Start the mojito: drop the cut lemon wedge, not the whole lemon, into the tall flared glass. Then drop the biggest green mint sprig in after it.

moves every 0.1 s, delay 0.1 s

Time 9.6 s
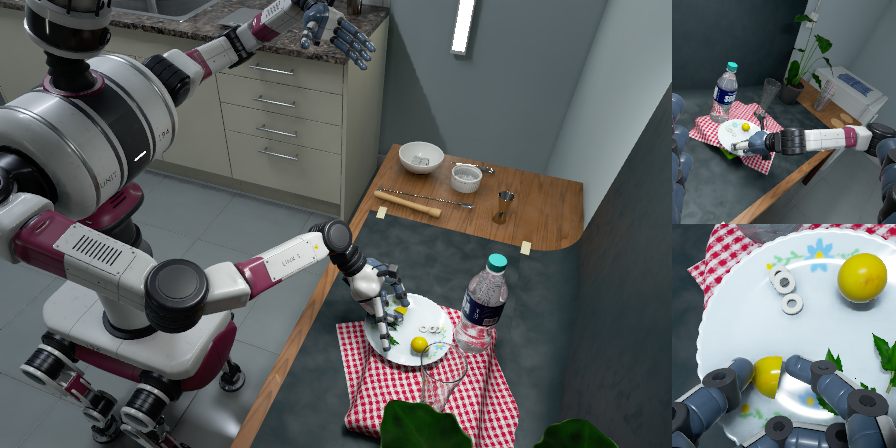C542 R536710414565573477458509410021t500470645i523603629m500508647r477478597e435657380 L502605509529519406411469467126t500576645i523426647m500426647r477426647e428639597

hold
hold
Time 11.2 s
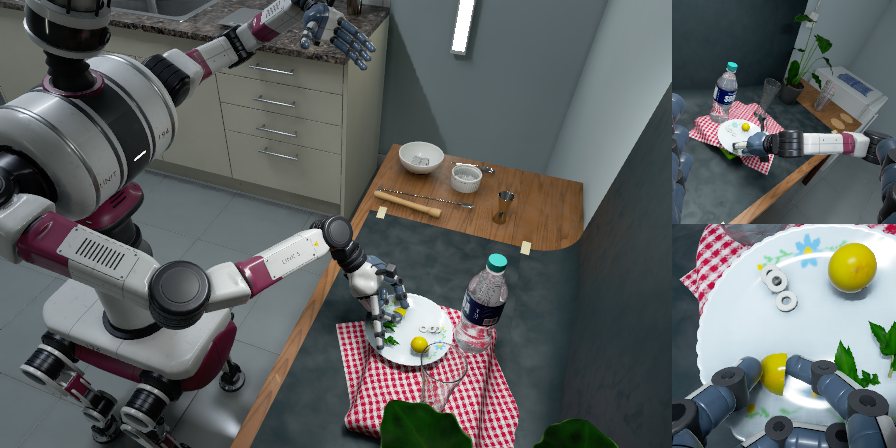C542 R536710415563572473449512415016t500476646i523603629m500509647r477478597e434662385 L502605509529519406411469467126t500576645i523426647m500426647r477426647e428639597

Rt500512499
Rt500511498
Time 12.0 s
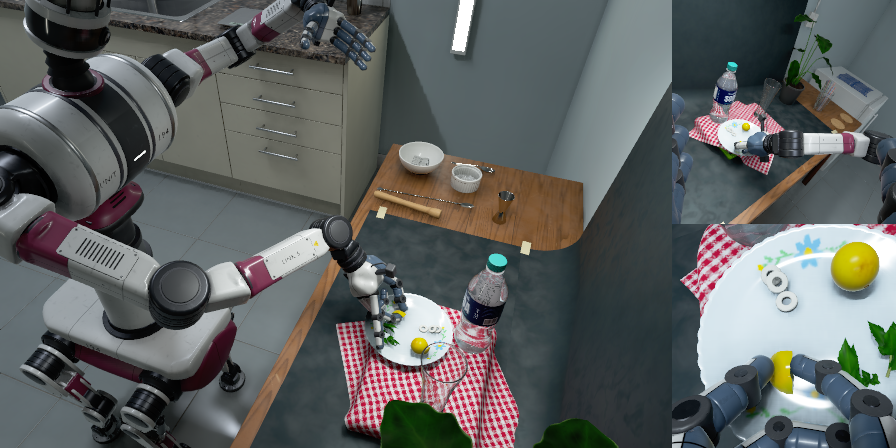C542 R536710415564572473449512415010t500484647i523604628m500511648r477478597e434662384 L501605509529519406411469467126t500576645i523426647m500426647r477426647e428639597

R500492499m500496499
R500482496499499500500
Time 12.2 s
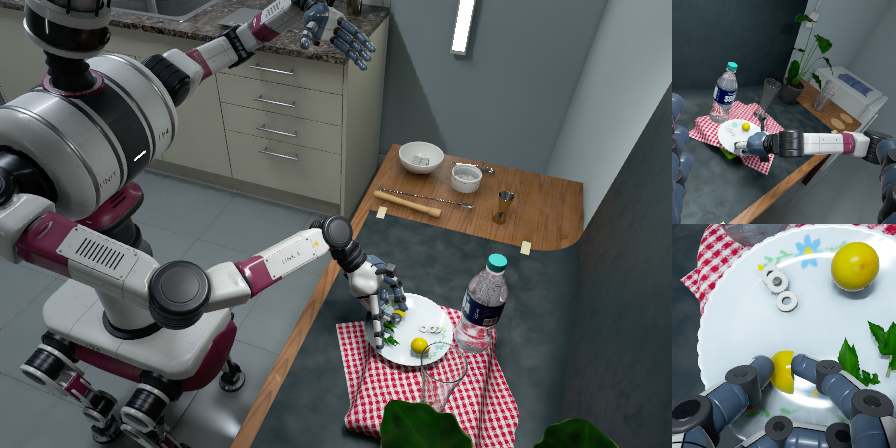C542 R536710415563572473449512415011t500484647i523604628m500512648r477478597e434662384 L502605509529519406411469467126t500576645i523426647m500426647r477426647e428639597

R499471488498497499500
R497464480498495499500e497488473
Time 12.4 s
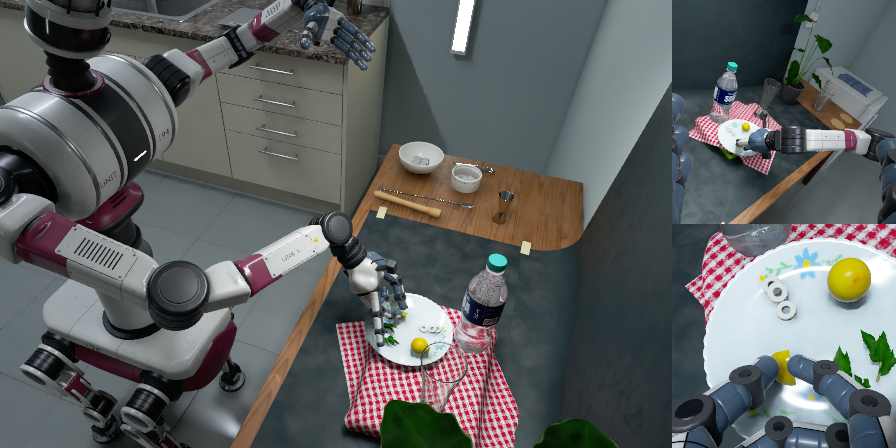C542 R535705414564572473450512414004t500488645i523604628m500509647r477478597e435660383 L502605509529518406411469467126t500576645i523426647m500426647r477426647e428639597

R496461472498495500500e493487468
R496463469498495500500
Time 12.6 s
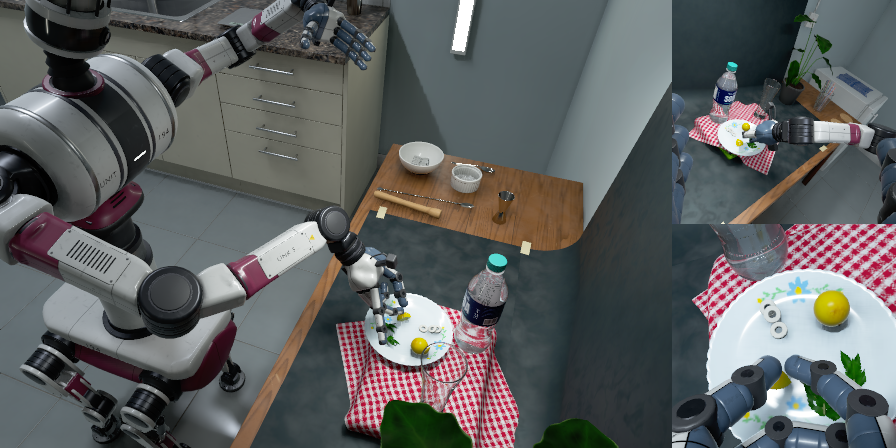C542 R535697409565571474454511412001t500489645i523604628m500508647r477478597e434657377 L501605509529518406411469467126t500576645i523426647m500426647r477426647e428639597

R497476479
R499491492499499500500
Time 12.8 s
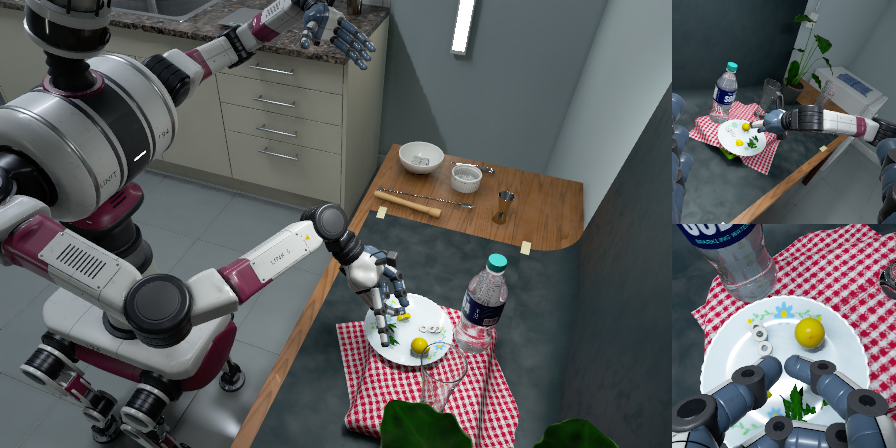C542 R534690403567570475457509410001t500490645i523604628m500508647r477478597e432654370 L501605509529518406411469467126t500576645i523426647m500426647r477426647e428639597

hold
hold
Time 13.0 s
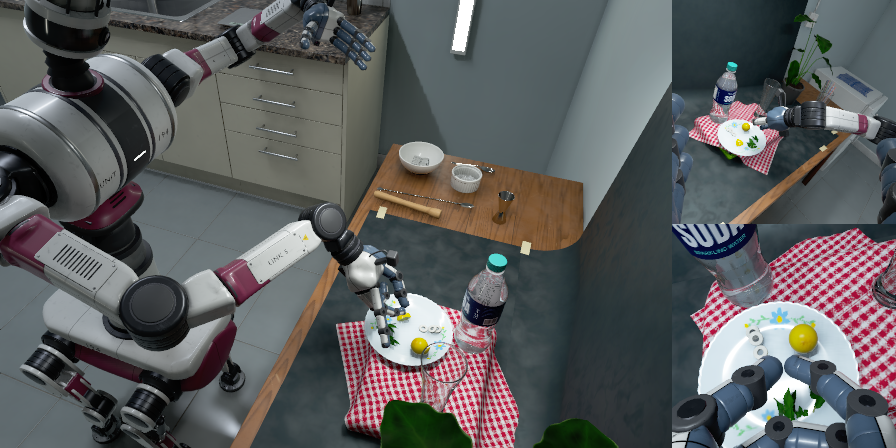C542 R534689402566570475457509410000t500490645i523604628m500508647r477478597e432653368 L502605509529518406411469467126t500576645i523426647m500426647r477426647e428639597

Rt500490500
Rt500491500
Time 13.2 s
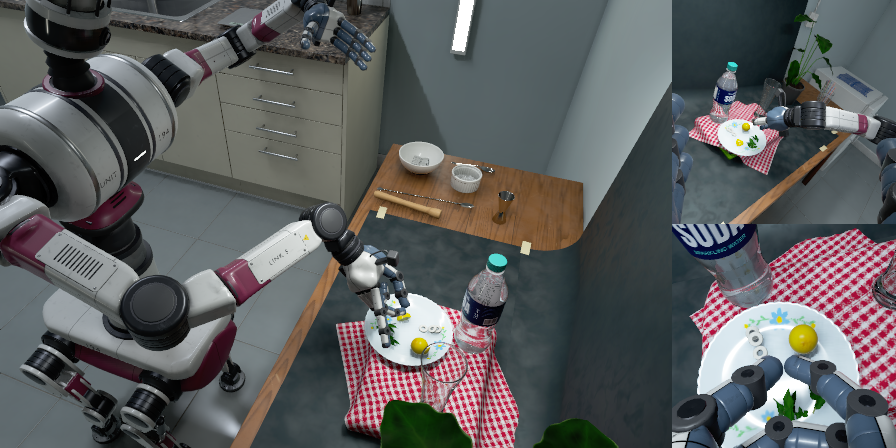C542 R534689402566570475457509410000t500490645i523604628m500508647r477478597e432653368 L502605509529519406411469467126t500576645i523426647m500426647r477426647e428639597

R500500500t500491500
Rt500489500
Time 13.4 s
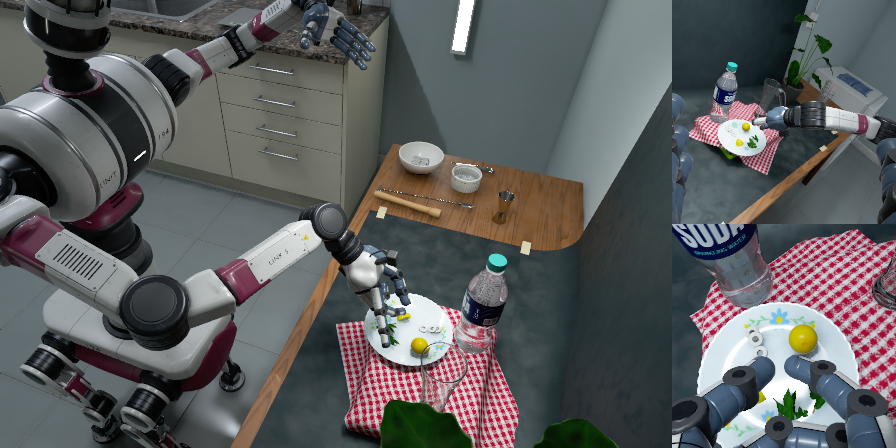C542 R534689402566570475457509410007t500483645i523604628m500508647r477478597e432653368 L502605509529518406411469467126t500576645i523426647m500426647r477426647e428639597

Rt500489500
Rt500488500
